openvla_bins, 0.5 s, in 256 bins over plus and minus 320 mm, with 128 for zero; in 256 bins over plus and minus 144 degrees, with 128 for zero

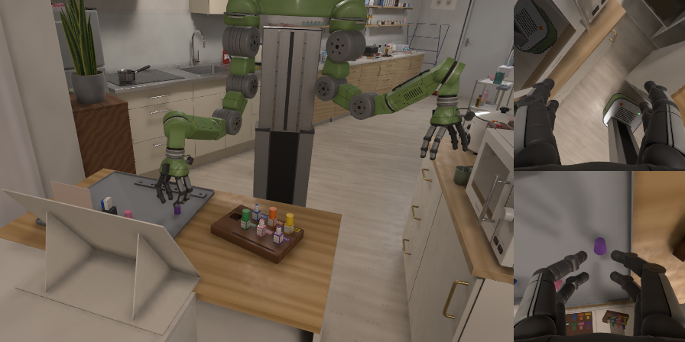R -280 97 1171, -11 95 29, 89 22 -40, 34, tips 19 -25 146, 18 25 146, -18 25 146, -18 -25 146. L 621 -66 1157, 10 95 29, -91 21 -36, 126, tips 18 74 147, 18 -74 147, -18 -74 147, -18 74 147. Base. Camera 672, 4 -90 -43

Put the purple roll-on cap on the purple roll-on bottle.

128 132 129 128 128 128 67 128 128 128 128 128 128 128 128 128 128 128 128 128 128 128 128 128 128 255 128 128 128 128 128 128 128 128 128 128 128 128 128 128 128
